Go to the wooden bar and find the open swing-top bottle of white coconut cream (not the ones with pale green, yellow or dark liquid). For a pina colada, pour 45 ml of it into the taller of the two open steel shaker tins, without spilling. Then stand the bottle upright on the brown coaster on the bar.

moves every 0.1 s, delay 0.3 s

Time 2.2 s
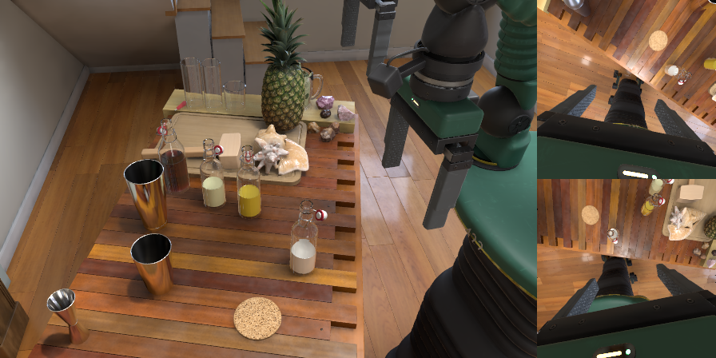C540 R538588433500600499477501597110e609548449 L546600360500600500477500597110e622550357

R486536475484499507500
R484537471484501509500
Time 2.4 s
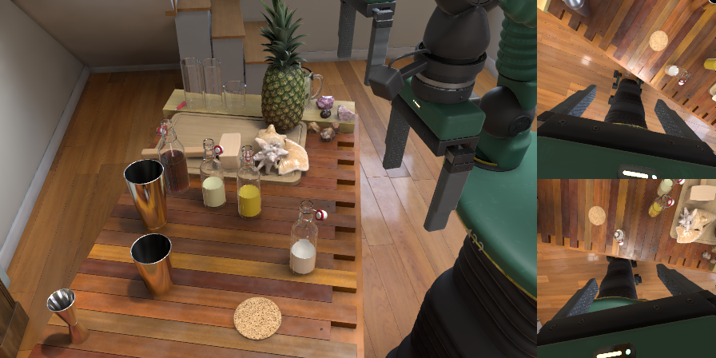C540 R537592430499600492474507596110e610548449 L546600360500600500477500597110e622550357

R483537467484503510500
R483537466485505510500
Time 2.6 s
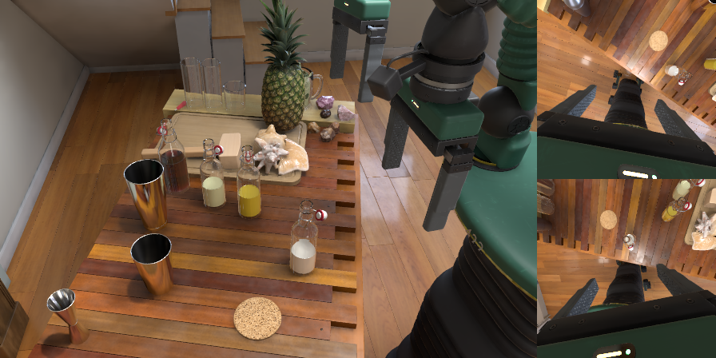C540 R534600425496598481472517595110e612547450 L546600360501600500477500597110e622550356

R484538466488507511500
R486538466490509511500
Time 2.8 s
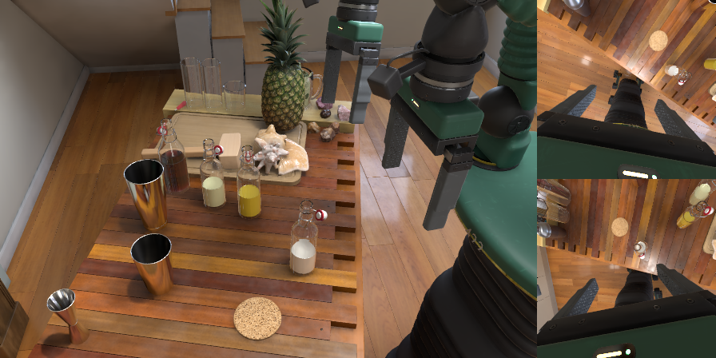C540 R530608419490595470472526592110e614547451 L546600360500600500477500597110e622550356

R489538467492510511500
R492540468494511511496
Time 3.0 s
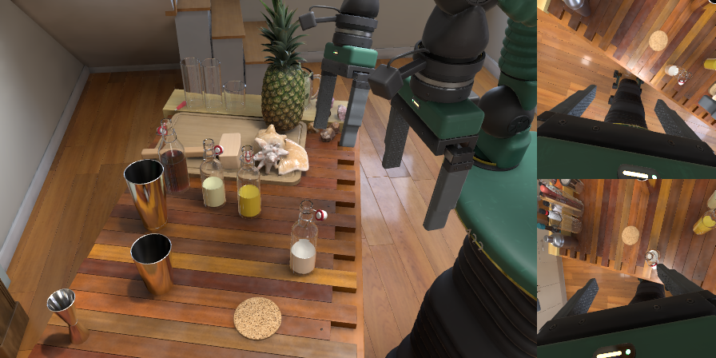C540 R526617412483591461474533590110e615547451 L546600360500600500477500597110e622550357

R496543470496512510500
R499545473497514510495
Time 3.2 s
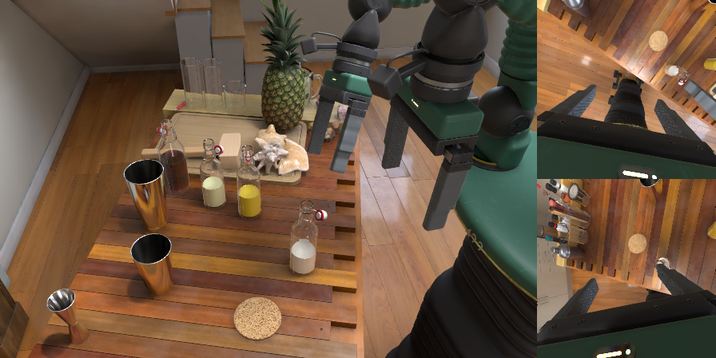C540 R523625405473586457477538590110e615547450 L546600360500600500477500597110e622550357

R503545477499515511500
R507543481500515512495
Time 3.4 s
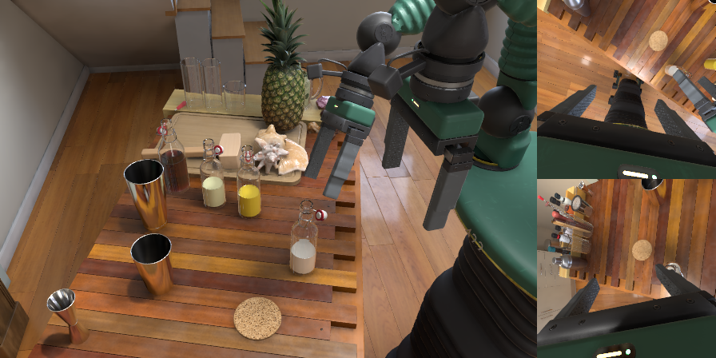C540 R521634398464583456482539590106e615547450 L546600360500600500477500597110e622550357

R511540485502515512500e482505477
R512537491503515512496e480508469
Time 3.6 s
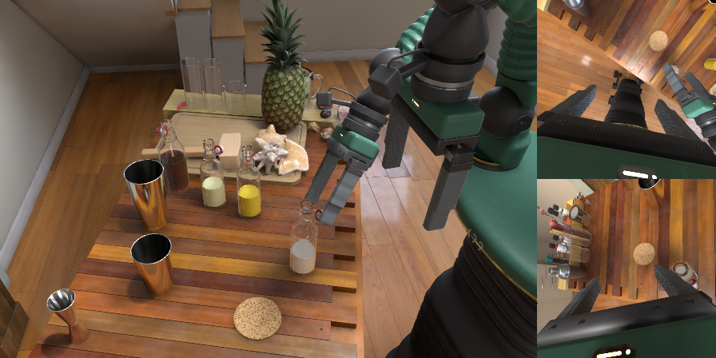C540 R520644393454579459489540591101e613547448 L546600360500600500477500597110e622550357

R513534499505514512500
R512530505506514512500
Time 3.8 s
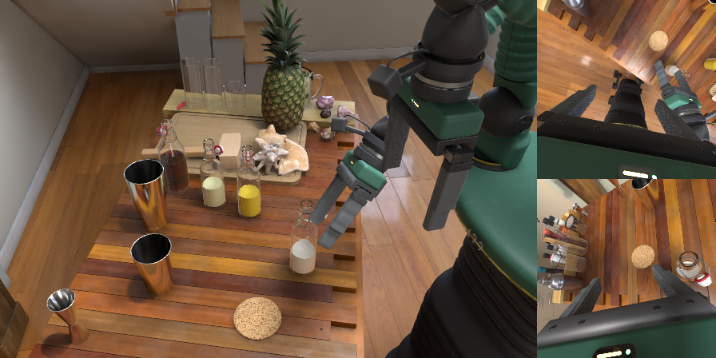C540 R522653389444575465495539592096e609548445 L546600360500600500477500597110e622550357

R512526511508514512500
R511522515509513510500
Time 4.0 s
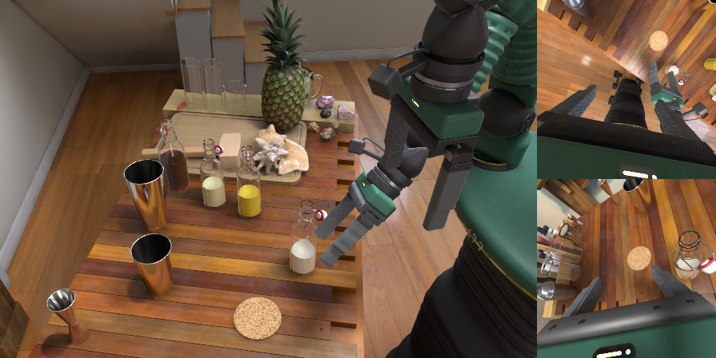C540 R524661388435571474502536593092e605550439 L546600360500600500477500597110e622550357

R507513511507508507500e484514479
R503504505503503503503e483508498
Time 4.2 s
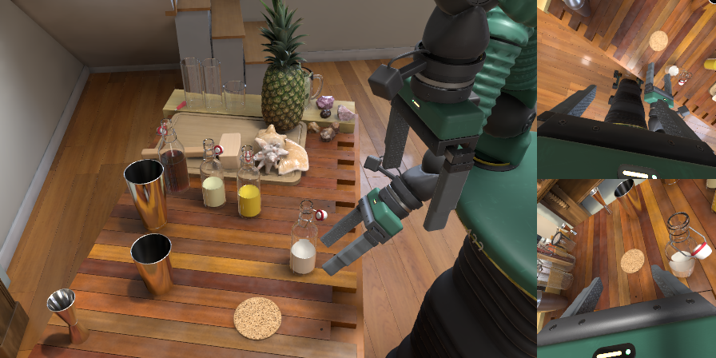C540 R526668390427566484509532594092e601553432 L546600360500600500477500597110e622550357

R501499502e483503509
R501499501500500500495e484502511
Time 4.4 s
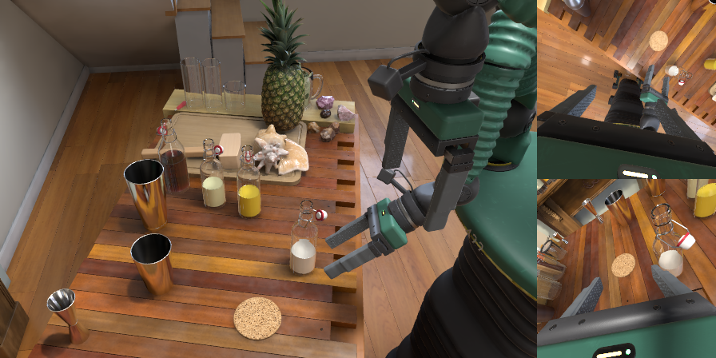C540 R528672393422562494515527595092e597556424 L546600360500600500477500597110e622550357

Re483503511
R502501504501501501500e482507506
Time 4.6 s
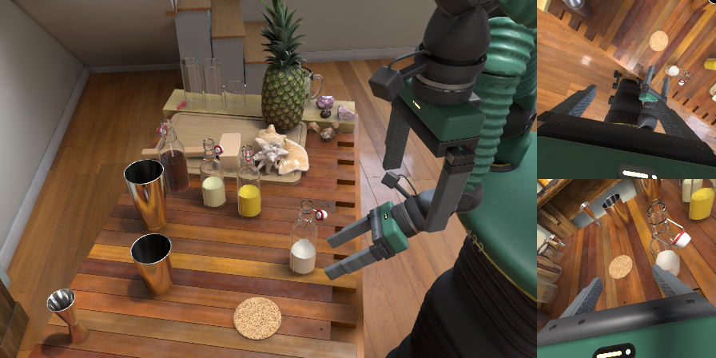C540 R528673393421561496516526595095e594558423 L546600359500600500477500597110e622551357

R505507513506506505500e481515489
R508511522510509508500
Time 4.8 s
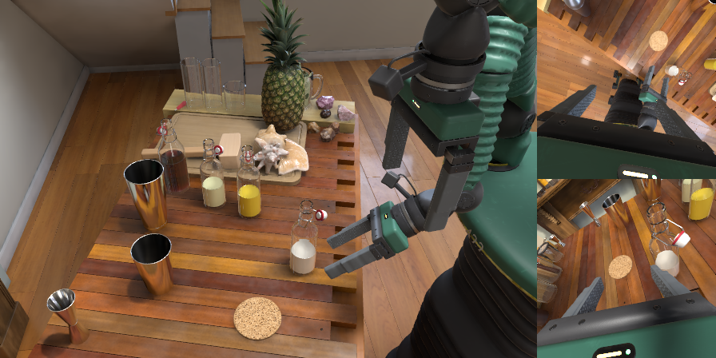C540 R528673393421561497516526595089e590559425 L546600360500600500477500597110e622550357

R510511526513510509500
R511508527514510509500
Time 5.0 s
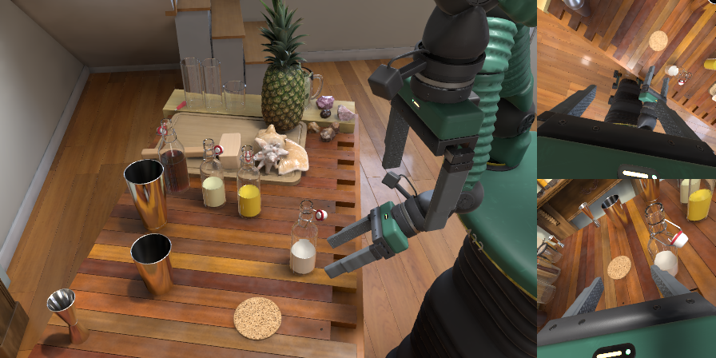C540 R529673395420560499517524595089e587560427 L546600360500600500477500597110e622550357

R510505526513510508500
R509502523512508507500e487525480
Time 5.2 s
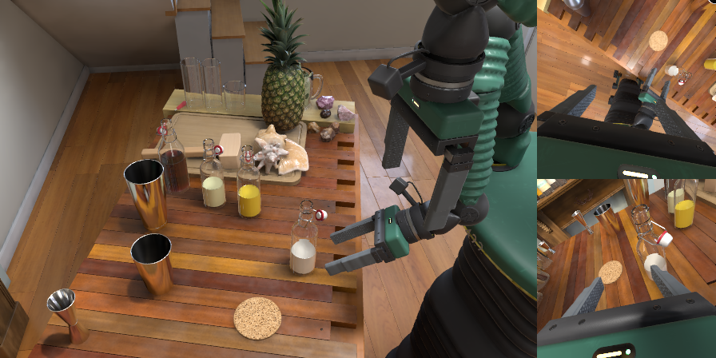C540 R530676400417555509523518596089e583564422 L546600360500600500477500597110e622550357

R508501519510506506500e486523486
R505500514507504504500e490517491
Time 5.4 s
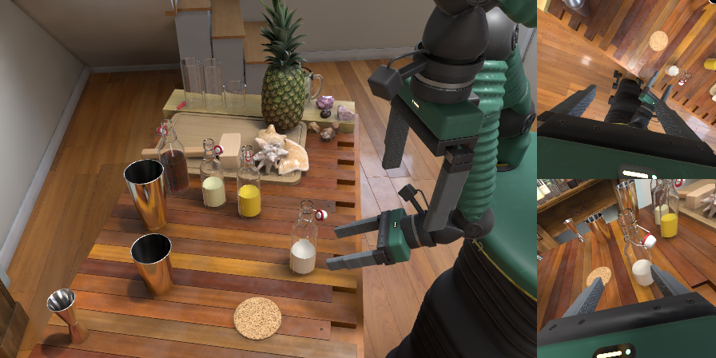C540 R532678405415549520528510595089e581570416 L546600360500600500477500597110e622550357

R503500507503502502500e496509495
R502499503501501501500
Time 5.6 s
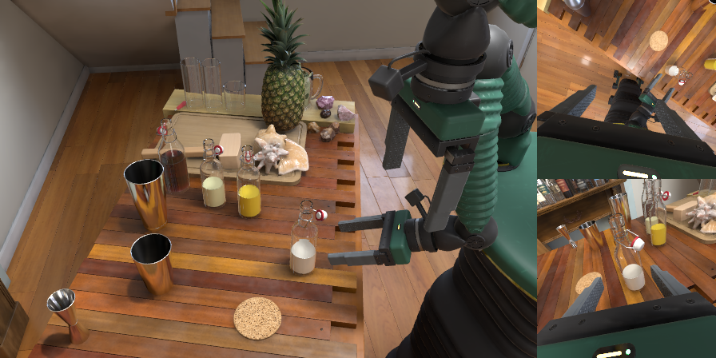C540 R534679409414543529533503594089e579574411 L546600360500600500477500597110e622550357

hold
hold
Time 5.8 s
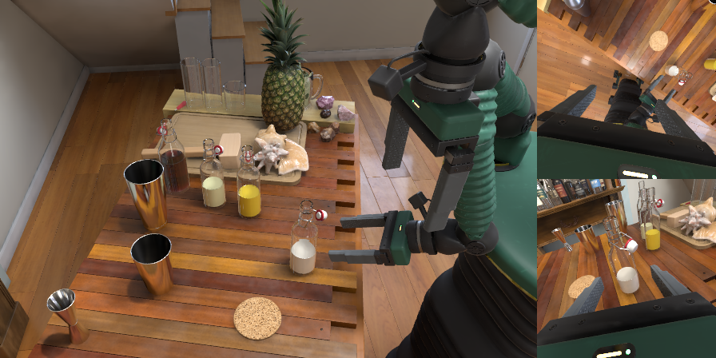C540 R535679412414539532535500594089e576578409 L546600360500600500477500597110e622550357

hold
hold
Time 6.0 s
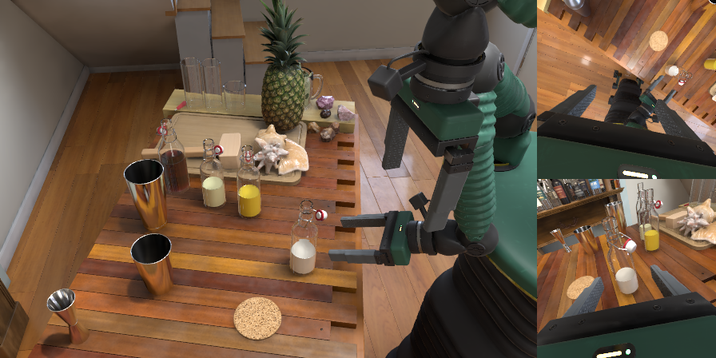C540 R535679412414539533536500593089e576579409 L546600360500600500477500597110e622550357

R501498501
hold
R501498502
hold
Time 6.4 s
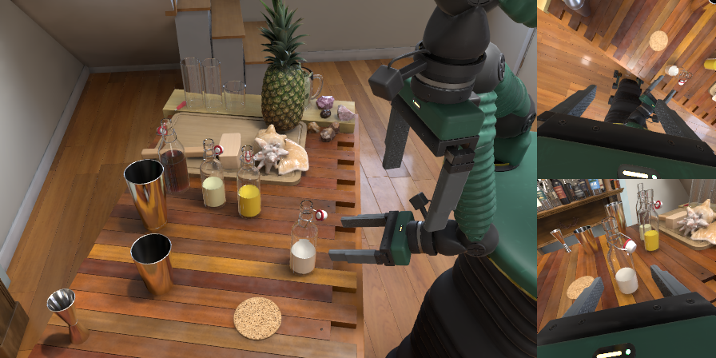C540 R535679412414539533536500593089e576579409 L546600360500600500477500597110e622550357

hold
hold
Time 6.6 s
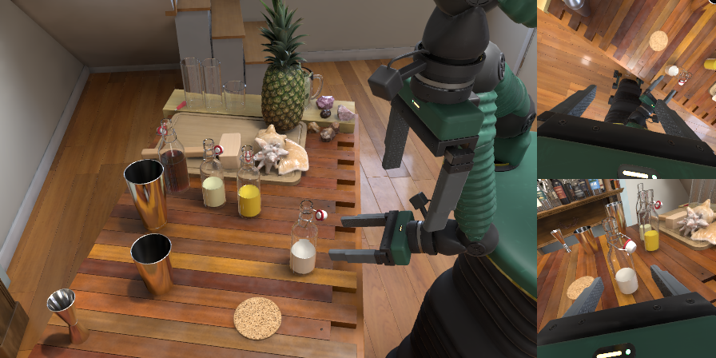C540 R535679412414539533536500593089e576579409 L546600360500600500477500597110e622550357

R495501502
R489504503
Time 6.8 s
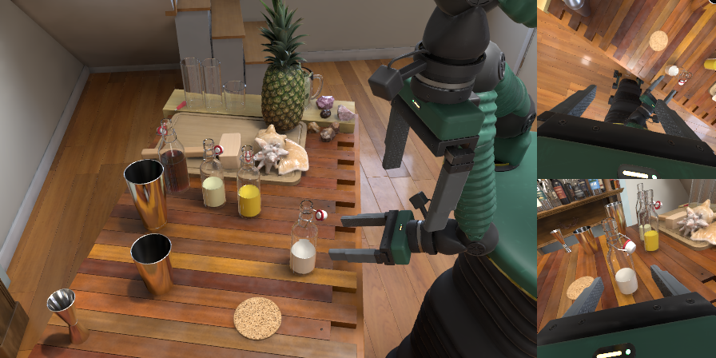C540 R535679412414539533536500593089e576578409 L546600360500600500477500597110e622550357

R482507505
R477509506
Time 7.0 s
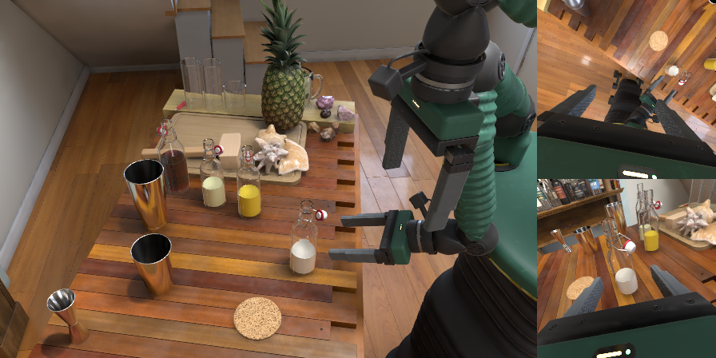C540 R535679412414539533536500593089e576578409 L546600360500600500477500597110e622550357

R473512507
R471513508
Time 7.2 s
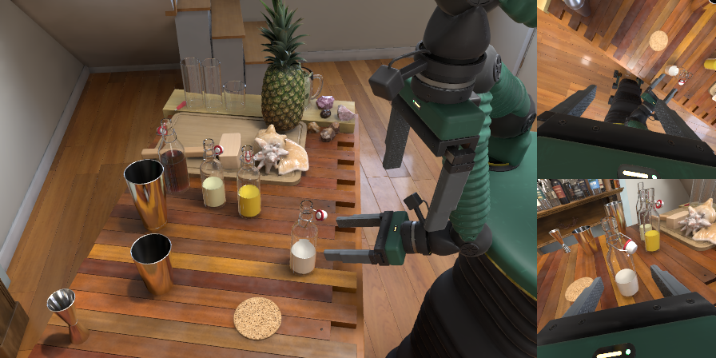C540 R532680413414539533536500593089e575579409 L546600360500600500477500597110e622550357

R473512507
R477509506
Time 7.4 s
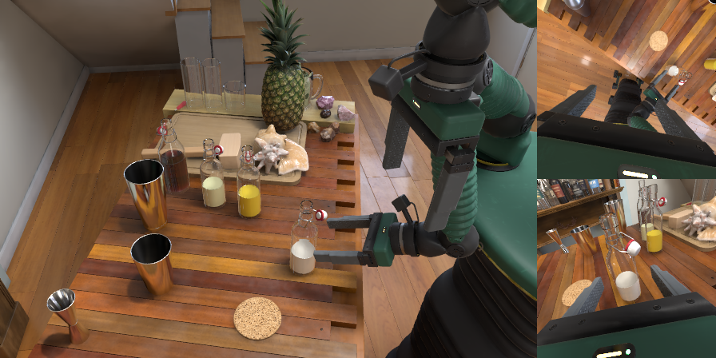C540 R526683414414539533536500593089e573581410 L546600360500600500477500597110e622550357

R484506504
R489503504
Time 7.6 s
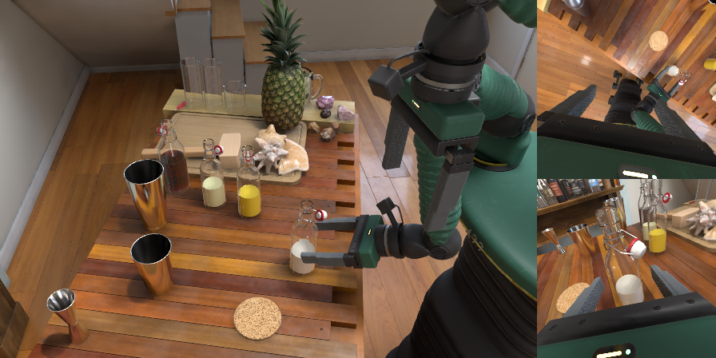C540 R521685415414538534536500593089e570583411 L546600360500600500477500597110e622550357

R495501502
hold
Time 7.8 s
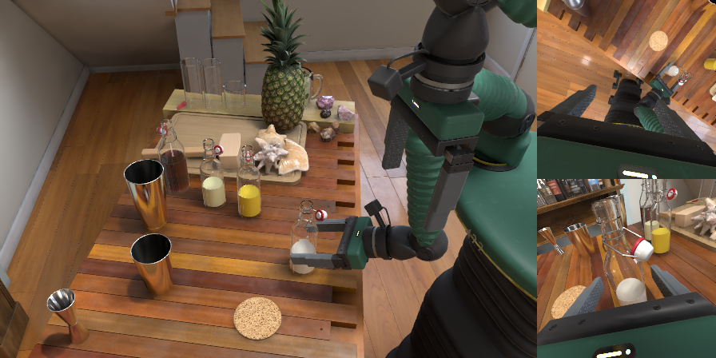C540 R515688417414538534536500593089e567585412 L546600360500600500477500597110e622550357

hold
R501498500500500500460
